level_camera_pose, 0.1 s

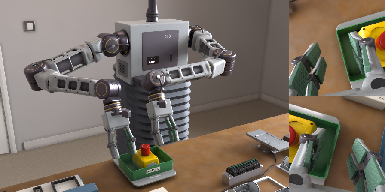R -76 535 969, 25 87 -42, -88 2 -47, 52. L 80 527 1051, 21 86 -47, -88 -3 -47, 54. Camera 640, 0 32 95, 100 1 0
R481634492525587458412502453052 L520632513521586453412497453054

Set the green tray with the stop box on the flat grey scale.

R478627494525587458412502453069 L523625517522586453412497453070
